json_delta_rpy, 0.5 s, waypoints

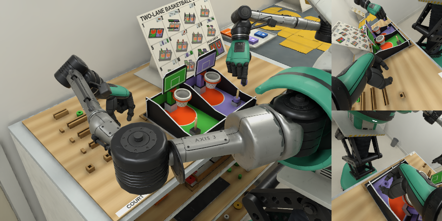R 364 -135 116, -16 -9 -98, -48 87 0, 9, tips 15 30 124, 15 63 125, 6 45 64, -10 42 57, -22 41 52. L 470 315 130, -14 0 -99, -3 100 0, 14, tips 15 -27 124, 15 -68 125, 7 -44 74, -10 -41 66, -21 -39 59. Base. Camera -109 700 707, 57 -54 -62, -69 -72 0

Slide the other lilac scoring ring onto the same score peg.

{"right": {"position": {"x": 4.1, "y": 22.3, "z": -8.6}, "rotation": {"roll": 0.2, "pitch": -0.2, "yaw": 2.2}, "grip": 0.00, "thumb": {"thumb_x": 0.9, "thumb_y": 6.5, "thumb_z": -1.6}, "index": {"index_x": 0.8, "index_y": -6.4, "index_z": -1.7}, "middle": {"middle_x": -0.1, "middle_y": 0.1, "middle_z": 0.1}, "ring": {"ring_x": -0.3, "ring_y": -0.6, "ring_z": 0.4}, "little": {"little_x": 0.4, "little_y": 0.0, "little_z": -0.1}}, "left": {"position": {"x": -0.3, "y": -0.2, "z": -0.2}, "thumb": {"thumb_x": 0.1, "thumb_y": 0.1, "thumb_z": 0.0}, "index": {"index_x": -0.4, "index_y": 0.5, "index_z": -0.1}, "middle": {"middle_x": -0.1, "middle_y": 0.6, "middle_z": -0.6}, "ring": {"ring_x": 0.0, "ring_y": 0.0, "ring_z": 0.2}, "little": {"little_x": 0.2, "little_y": 0.0, "little_z": 0.0}}, "base": {"forward": 0.0, "left": 0.1, "turn_left": 0.0}}
